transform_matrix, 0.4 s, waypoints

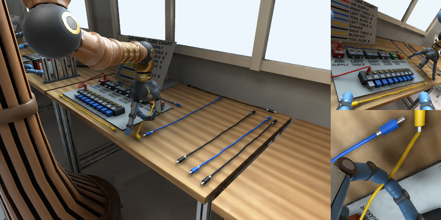R 329 -322 34, 0 0 -100, -25 97 0, 0, tips 0 -9 165, 123 0 174, -1 10 165, -120 0 174. L 122 296 245, 84 -55 2, -19 -26 95, 195, tips 0 110 179, 110 0 179, 0 -109 179, -109 0 179. Camera -220 -1006 505, 63 64 -44, 72 -70 0
right matrix: -0.969 -0.249 0.003 0.329 -0.249 0.969 0.003 -0.322 -0.004 0.002 -1.000 0.034; gripper: 0.000; thumb: 0.000 -0.009 0.165; index: 0.123 0.000 0.174; middle: -0.001 0.010 0.165; ring: -0.120 0.000 0.174
left matrix: 0.513 -0.190 0.837 0.122 0.795 -0.264 -0.547 0.296 0.324 0.946 0.016 0.245; gripper: 0.195; thumb: 0.000 0.110 0.179; index: 0.110 0.000 0.179; middle: 0.000 -0.109 0.179; ring: -0.109 0.000 0.179

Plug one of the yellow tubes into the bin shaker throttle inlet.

right matrix: -0.958 -0.287 0.001 0.338 -0.287 0.958 -0.001 -0.317 -0.001 -0.001 -1.000 0.062; thumb: 0.000 -0.002 0.159; index: 0.129 0.000 0.171; middle: 0.000 0.000 0.158; ring: -0.115 0.000 0.177
left matrix: 0.515 -0.189 0.836 0.122 0.794 -0.262 -0.548 0.296 0.323 0.946 0.015 0.245; middle: 0.000 -0.110 0.179; ring: -0.110 0.000 0.179
